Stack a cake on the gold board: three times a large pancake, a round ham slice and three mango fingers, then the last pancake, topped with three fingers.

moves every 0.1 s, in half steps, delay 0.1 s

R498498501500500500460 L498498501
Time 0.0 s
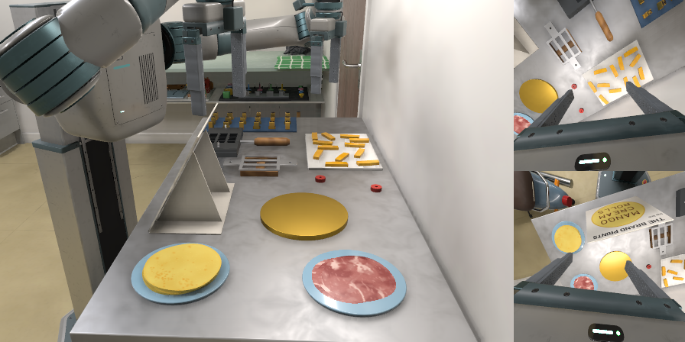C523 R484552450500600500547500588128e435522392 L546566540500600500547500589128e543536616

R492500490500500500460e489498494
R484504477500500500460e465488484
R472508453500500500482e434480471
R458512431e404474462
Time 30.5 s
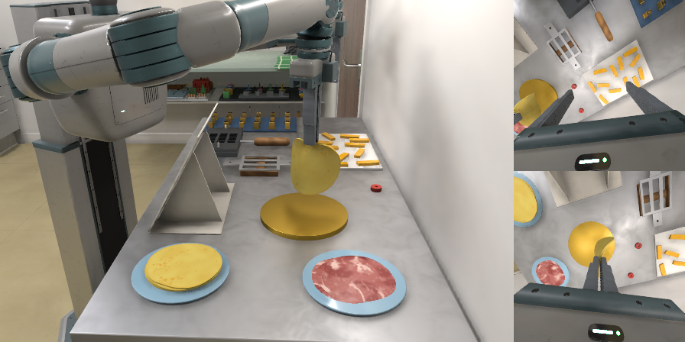C523 R528579468500600500547500588006e462520415 L546566540500600500547500588128e543535617

hold
R495498498
hold
hold
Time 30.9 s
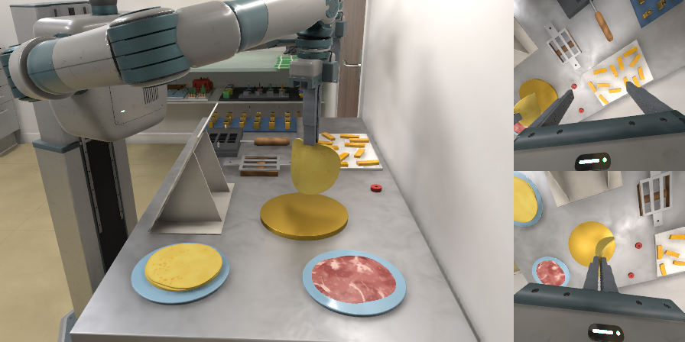C523 R528579467500600500547500588006e462520414 L546566540500600500547500589128e543535617

hold
hold
hold
hold
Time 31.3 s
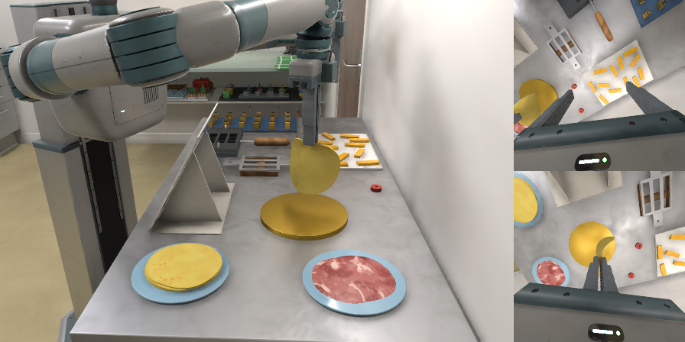C523 R528578467500600500547500588006e462520414 L546566540500600500547500588128e543535617

hold
hold
hold
R500500506
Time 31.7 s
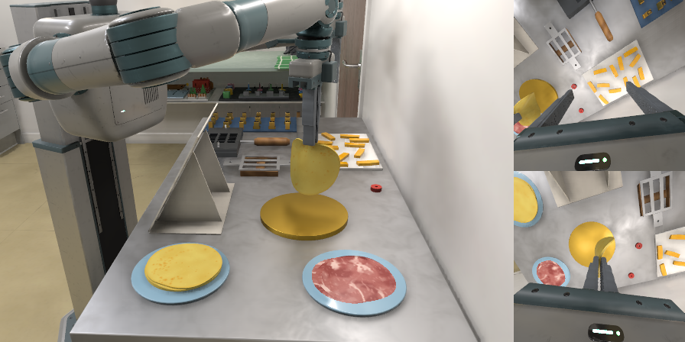C523 R528578467500600500547500588006e462520414 L546566540500600500547500588128e543535617

R505502511
R509506522
R512508529
R515510535
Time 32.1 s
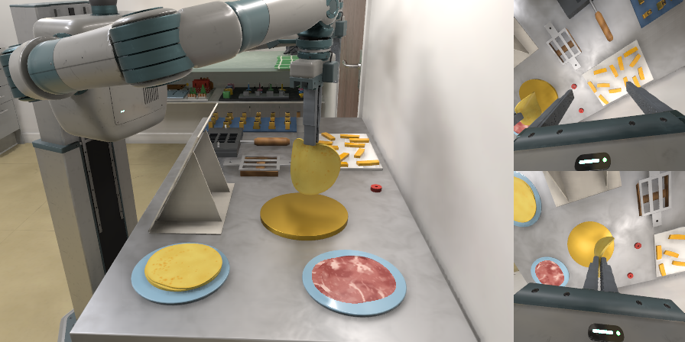C523 R529579469500600500547500588006e463521416 L546566540500600500547500588128e543535617

R516512539
R517512541
R519514540
R519516540
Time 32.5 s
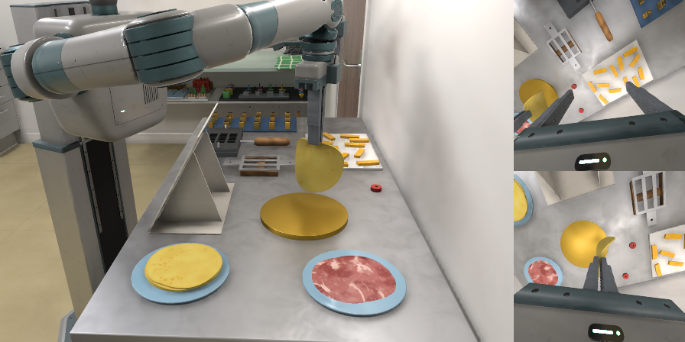C523 R532581476500600500547500588006e468522421 L546566540500600500547500588128e543535617

R517520536
R510526524501500497500
R501532508503500497500
R492536490505500496500
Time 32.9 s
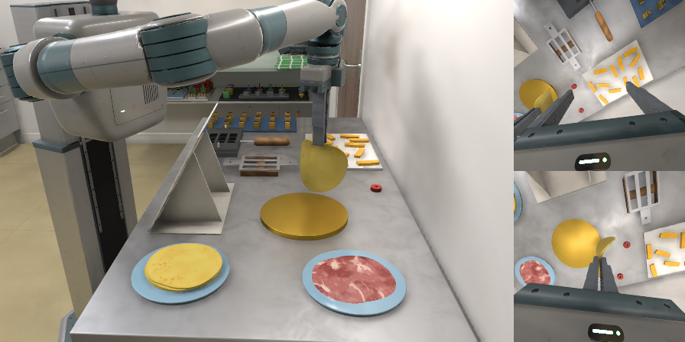C523 R535584480500600500547500588006e471523425 L546566540500600500547500588128e543535617

R486536478507500497500
R483532470507500497500
R481530469507500497500
R480528467507500497500
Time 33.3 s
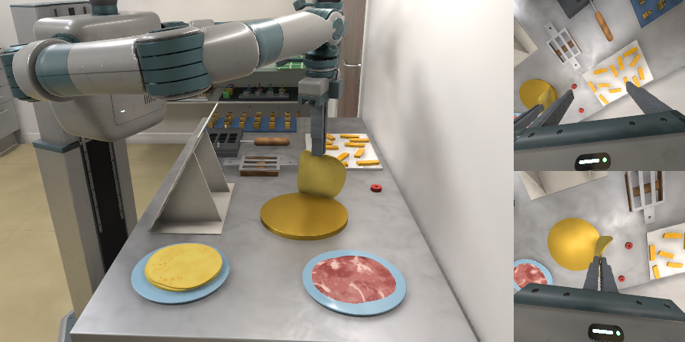C523 R533591478502600503547496588006e467529419 L546566540500600500547500588128e543535616

R480528467509500496500
R479528465509500496500e467524457
R480528467509500496500
R480528467508500494500
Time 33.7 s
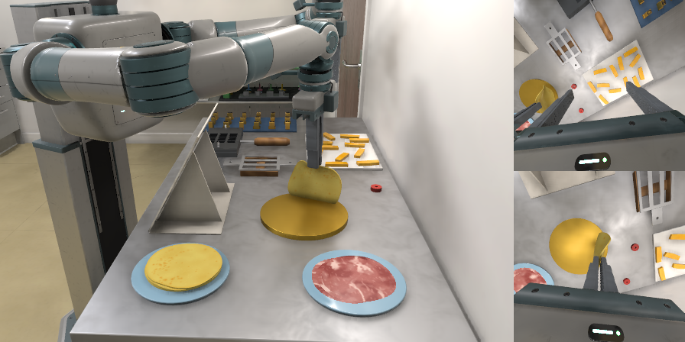C523 R531595473504600508547491588006e462532412 L546566540500600500547500588128e543535617

R480528467508500494500
R480528467509500496500
R480526467509500496500
R483522470507500497500
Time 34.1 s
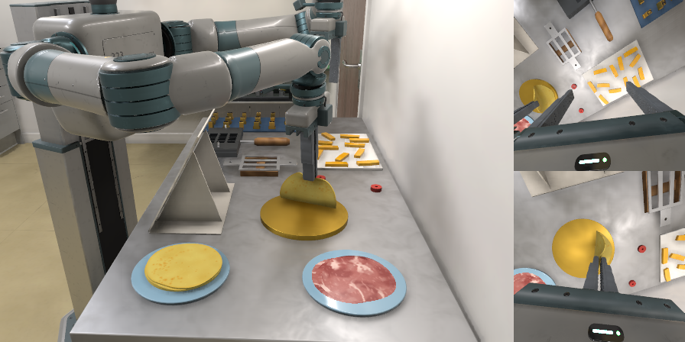C523 R528600468506599512546487588006e457535407 L546566540500600500547500588128e543535617

R486518478
hold
hold
hold
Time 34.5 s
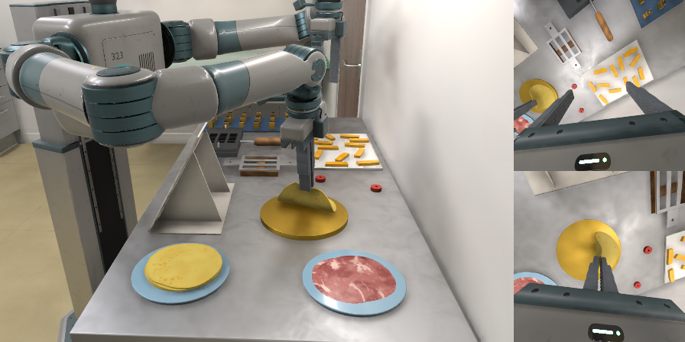C523 R526603464508599515546483587006e453539403 L546566540500600500547500588128e543535617

hold
R493502494501500497500
R492506490503500497500
R487510484505500496500
R485514480507500497500
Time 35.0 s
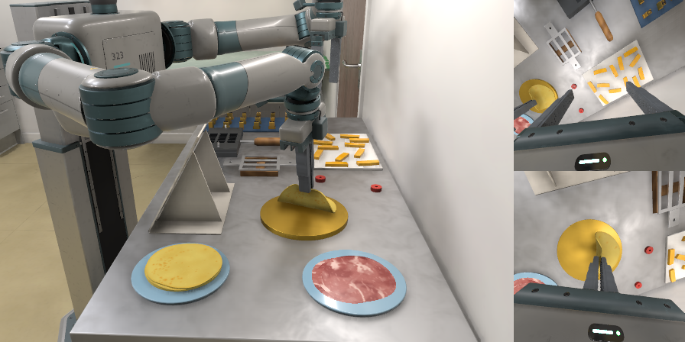C523 R526603464508598515546483587006e452539402 L546566540500600500547500588128e543535617

R484516477507500497500
R485518474507500497500
R484518472507500497500
R484518472507500497500
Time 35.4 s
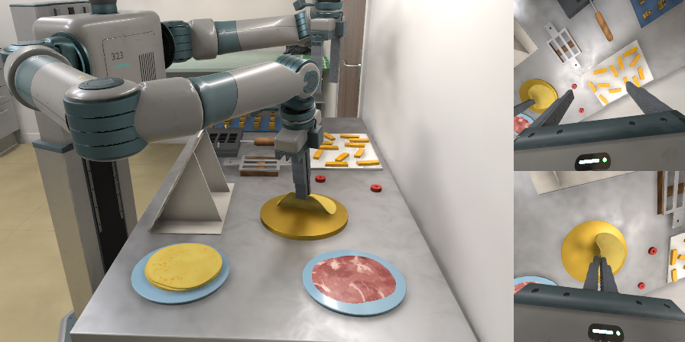C523 R524606460510598519546479586006e447542399 L546566540500600500547500588128e543535617

R483518475507500495500
R482518473507500495500
R482516473507500495500
R484516472507500497500
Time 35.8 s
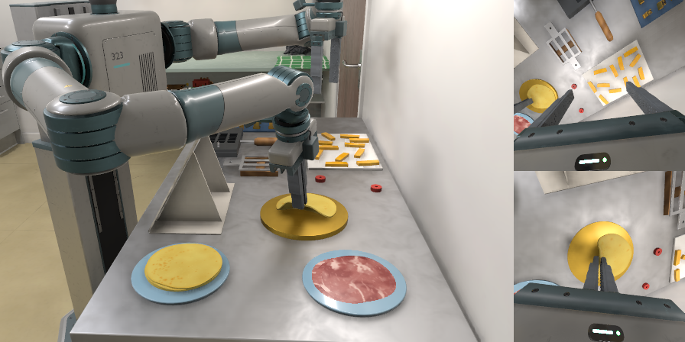C523 R522609456512597522545475586006e442545395 L546566540500600500547500588128e543535617

R485516474507500497500
R486514478506500498500
R489510483
R491506489504500498500
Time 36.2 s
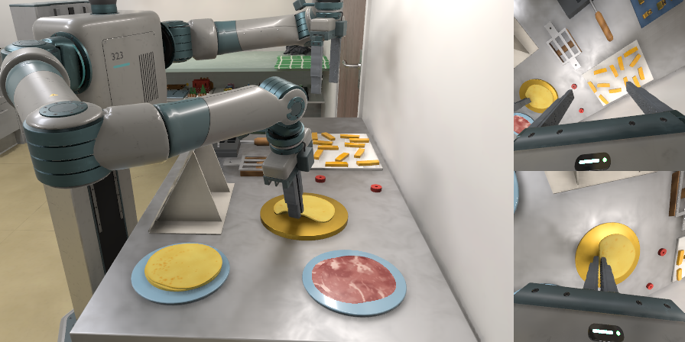C523 R519612452514596526545471584006e436548392 L546566540500600500547500588128e543535617

hold
hold
hold
hold
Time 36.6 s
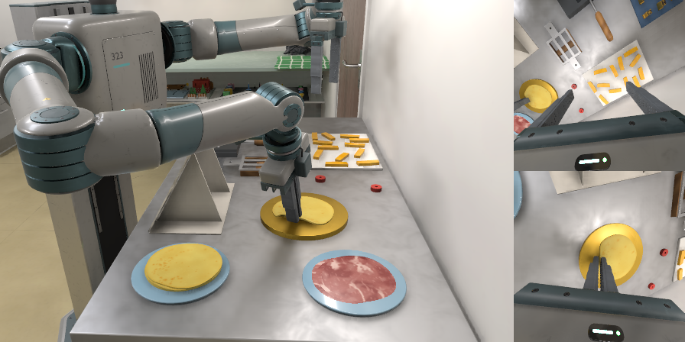C523 R519613450514595528545469584006e434549390 L546566540500600500547500589128e543535617

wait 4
R498498501500500500526
hold
hold
hold
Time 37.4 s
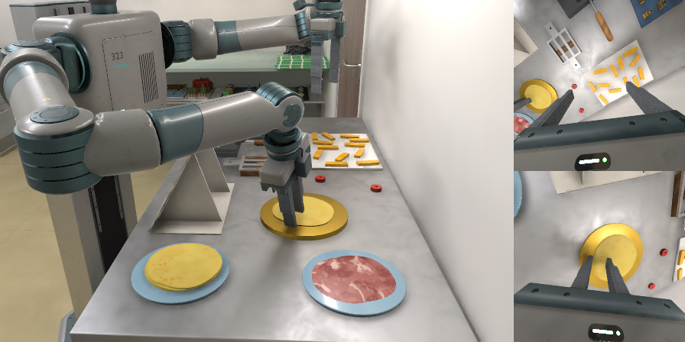C523 R519613450514595528545469584032e434549391 L546566540500600500547500588128e543535617

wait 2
R498496501
R497492497497500499500
R496486495496500502500
R494478492494500502500
R494472490493500503500
R493466488493500503500
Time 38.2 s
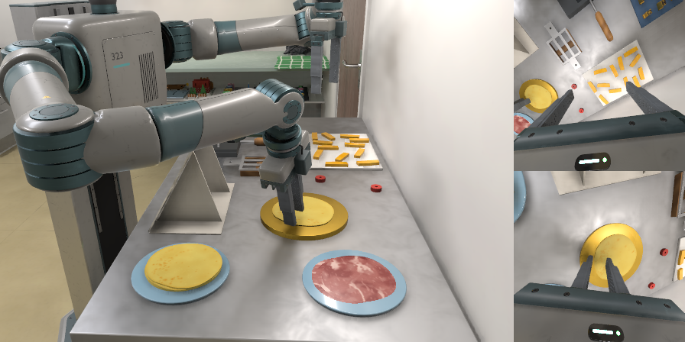C523 R518611449514596526545471584032e435548391 L546566540500600500547500588128e543535617

R492468486493500503500
R493472488494500502500
R494482492
hold
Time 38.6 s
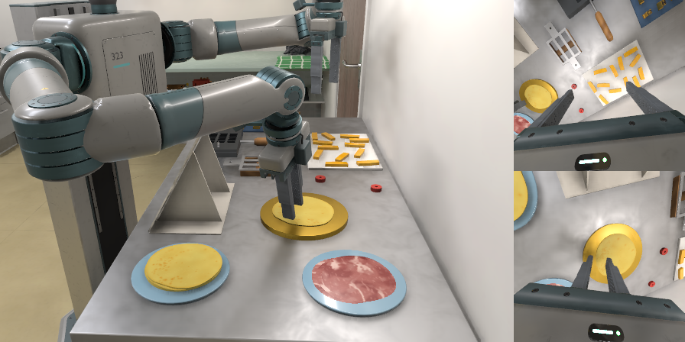C523 R517606447512597522545475586032e435544391 L546566540500600500547500588128e543535617

R499494498498500501500
hold
hold
hold
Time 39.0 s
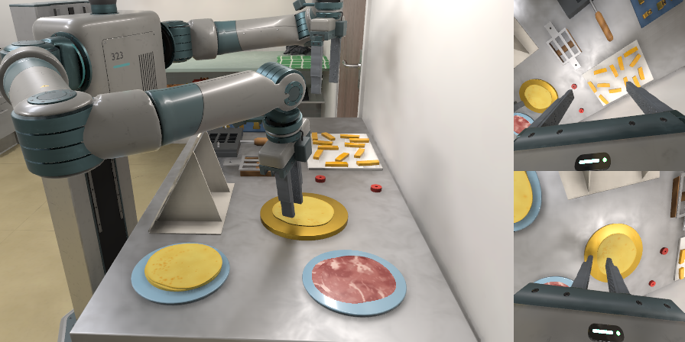C523 R517606447511597522545476586032e435544391 L546566540500600500547500588128e543535617

R501496487498500501504
R505492472496500502500
R512488451494500502500
R518486434493500505500
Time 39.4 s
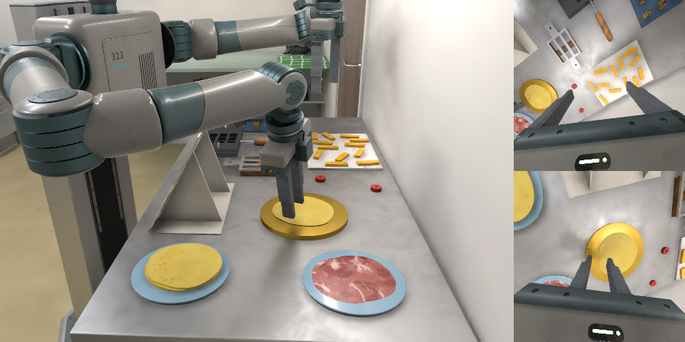C523 R518605445511597521545476586036e436543391 L546566540500600500547500588128e543535617

R521484415490500506500
R525484400488500507500
R528486391485500506500
R529490388483500507500e523478514 Le500502496
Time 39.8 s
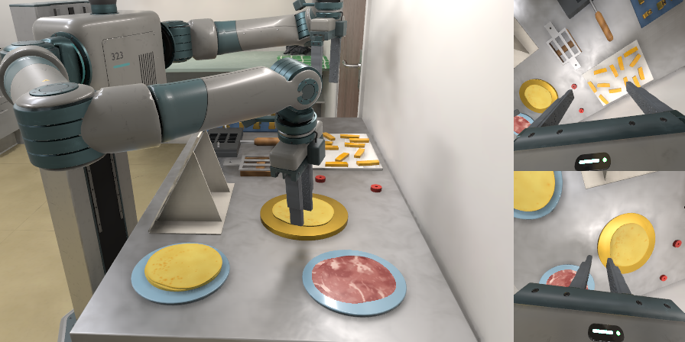C523 R521603433508598517546482587036e437541391 L546566540500600500547500588128e543535617

R529498388485500506500
R529506388487500505500
R529514388489500505500
R528522391489500505500
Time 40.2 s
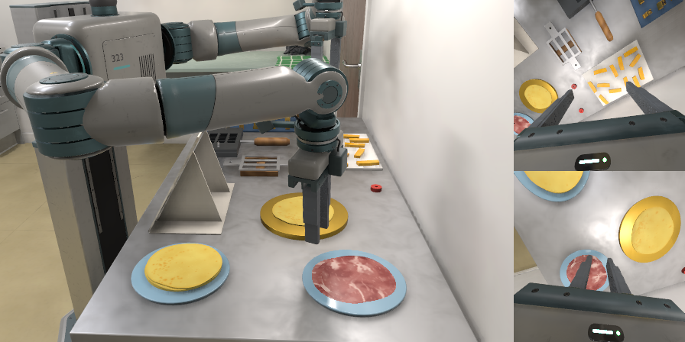C523 R526603416504599510546490588036e439538393 L546566540500600500547500588128e543535617

R524524403490500502500
R522524417490500502500
R515520437
R510514457494500500500
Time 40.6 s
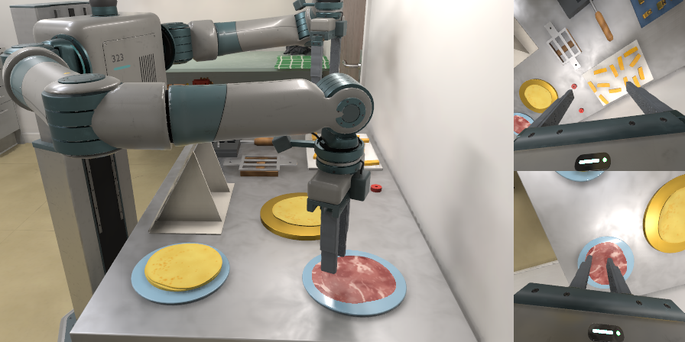C523 R531606400502600505547495588036e444539396 L546566540500600500547500588128e543535617

R504508474
hold
hold
hold
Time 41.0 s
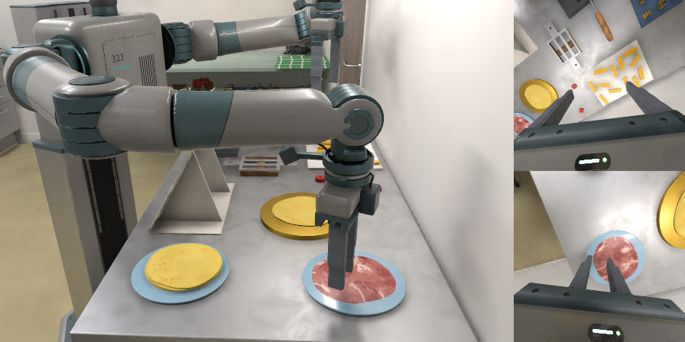C523 R532609394501600503547497588036e446540397 L546566540500600500547500588128e543535617

hold
R500504500
R500510500
R500518500
R500524500
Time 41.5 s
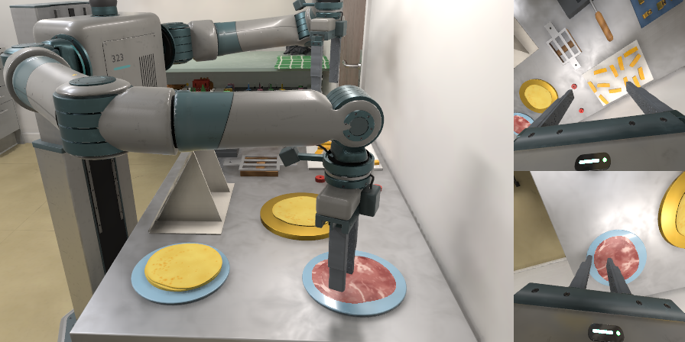C523 R532609394501600502547497588036e446540397 L546566540500600500547500588128e543535617

R499524498
R499524498
R499520498
R500516500
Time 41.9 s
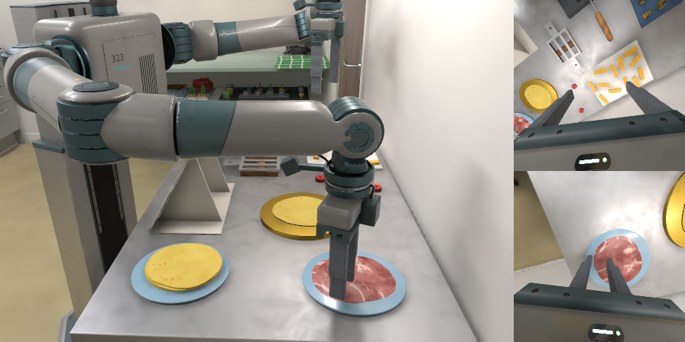C523 R533613394501600502547497588036e446543398 L546566540500600500547500588128e543535617

R500512500
R500508500
R500506500
R498504501
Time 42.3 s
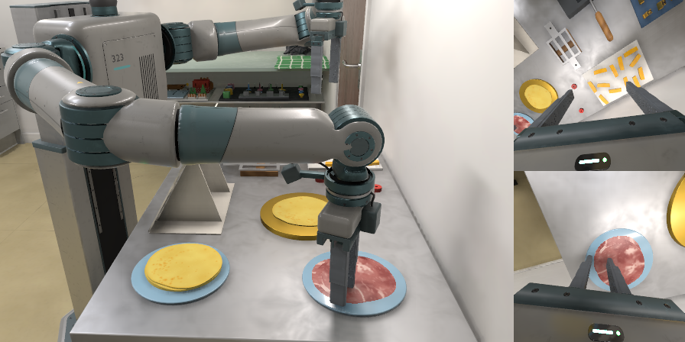C523 R533616393501600502547497588036e447544398 L546566540500600500547500588128e543535617

hold
hold
R500502506500500500497
R503502512502500499500
R503502512502500499497
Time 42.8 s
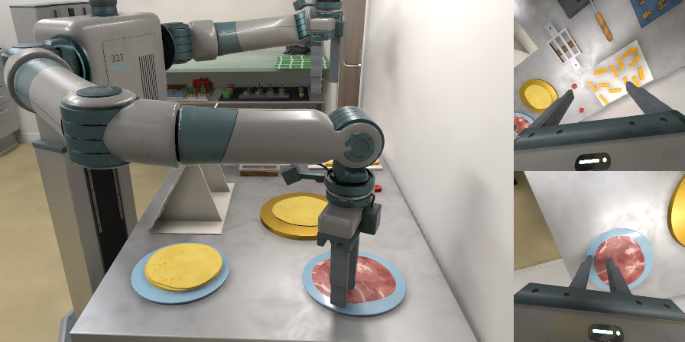C523 R533616394502600502547497588034e447544398 L546566540500600500547500588128e543535617

R501502508502500499497
R500502504500500500497
R497502503500500500497
R496502502500500500497
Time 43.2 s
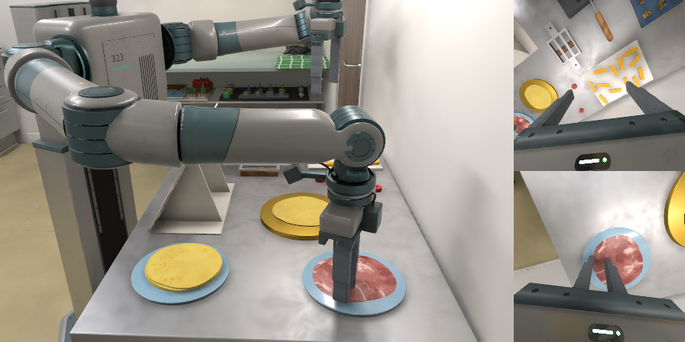C523 R534616395502600503547496588027e447544398 L546566540500600500547500588128e543535617

R496502500500500500497
hold
hold
R500502504500500500497
